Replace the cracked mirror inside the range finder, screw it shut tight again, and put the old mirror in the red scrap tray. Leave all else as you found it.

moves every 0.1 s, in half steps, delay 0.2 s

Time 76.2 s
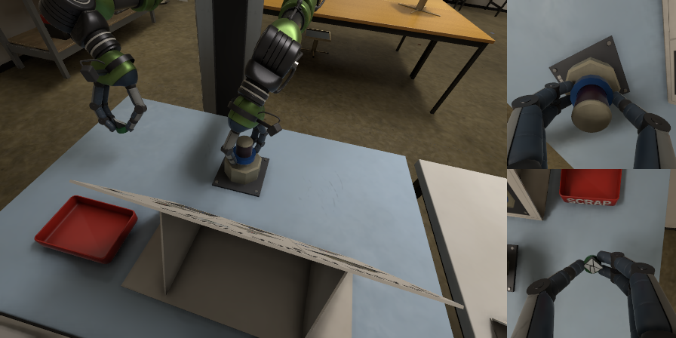C549 R430594361498592461400500507017t500482645i512516646m488516646e439542466 L501606355501600500418501443051t500534645i512466646m488466646e538539449

L502498501501624503500
L502498501501630503500m500514497
L502498501501632503500
L502498501502632501500
L502498501502632501500
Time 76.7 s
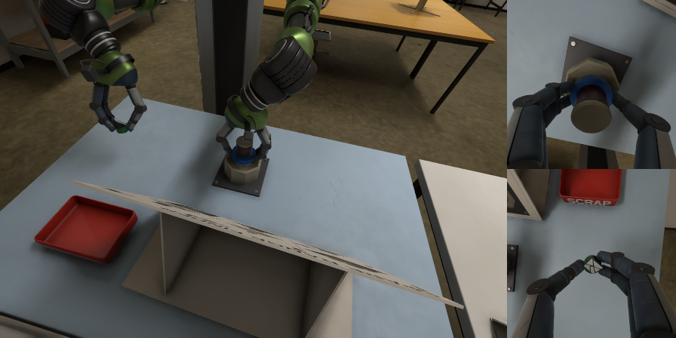C549 R430594361498592461400500507017t500482645i512516646m488516646e439542466 L501606355501600499403501524050t500535645i512467646m488467646e536533434

L502498501502632501500
L502498501502632501500
L502498501501632498500
L502498501501632498500
L502498501501632498500
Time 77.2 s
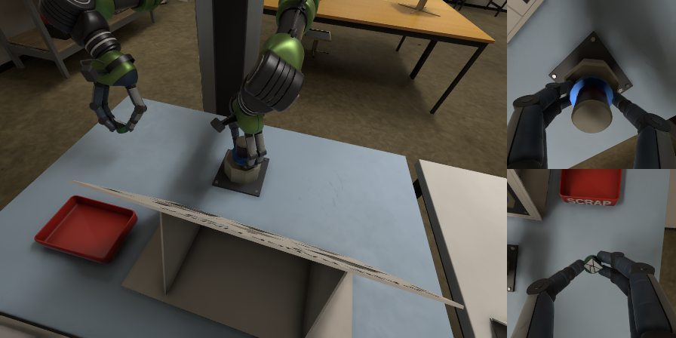C549 R430594361498592461400500507017t500482645i512516646m488516646e439542466 L501606355499600499467501595050t500535645i512467646m488467646e529521418

L502498501501632498500
L501498503501632498500
L499498502499634497500
L499498502499634497500
L499498502499632497500
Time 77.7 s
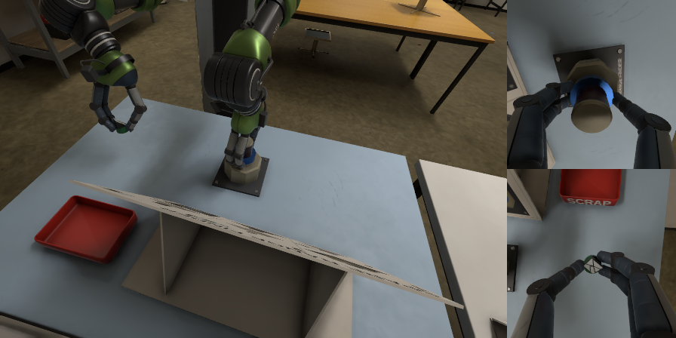C549 R430594361498592461400500507017t500482645i512516646m488516646e439542466 L501606355498600500562501579050t500535645i512467646m488467646e521518416

L501498503499632497500
L501498503497632497500
L501498503497634497500
L501498503496634498500
L501498503498634499500
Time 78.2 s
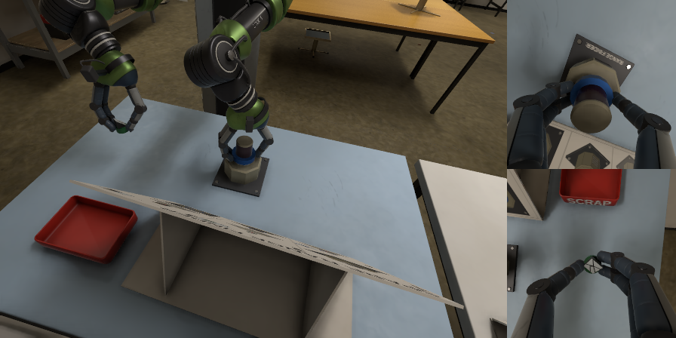C549 R430594361498592461400500507017t500482645i512516646m488516646e439542466 L501606355499600501600501490050t500535645i512467646m488467646e522529431

L501498503498632499500
L501498503496632498500
L501498503496630500500
L501498503496620500500
L502498501497604501500
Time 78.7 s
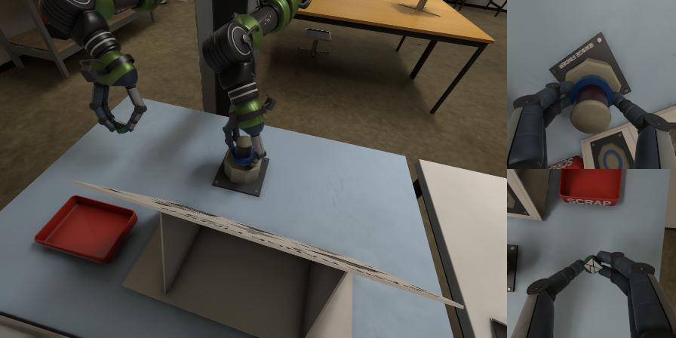C549 R430594361498592461400500507017t500482645i512516646m488516646e439542466 L501606355500600502545501411050t500535645i512467646m488467646e531537447

L502498501497580501500
L502498501497560503500
L500498500497536503500
hold
hold
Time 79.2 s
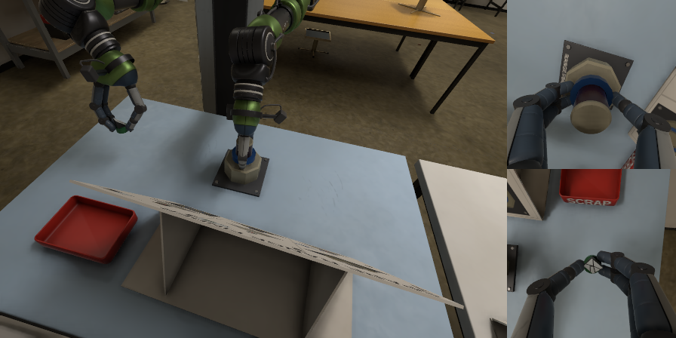C549 R430594361498592461400500507017t500482645i512516646m488516646e439542466 L501606355500600500488500401050t500535645i512467646m488467646e536539452

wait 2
Lt500491498i500507499m500507499
L501498503500498500500t500501500i500501500m500501500
L501498503500494500500t500502500i500499500m500499500
L501498503500490500500t500503500i500498500m500498500
L501498503498478499500t500503500i500496500m500496500
L501498503498460499500t500504500i500495500m500495500
